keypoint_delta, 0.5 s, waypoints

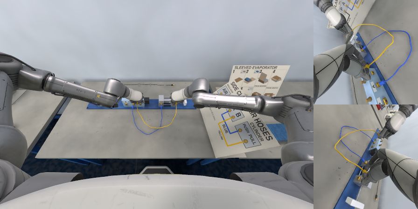R 137 576 440, 14 93 35, -99 12 6, 0, tips 18 40 123, 19 63 123, 7 49 67, -11 47 60. L -136 577 441, -14 93 35, -99 -12 -6, 0, tips 18 -41 122, 19 -64 123, 7 -49 67, -11 -47 60. Base. Head 0 53. Camera 714, 0 80 59, 100 0 0

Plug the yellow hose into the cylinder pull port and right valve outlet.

R498502501499500502499501501t502516492i503487494m500501498r500501499 L502503501497499500506500500t503485493i502511495m500499498r500499498 B500500500
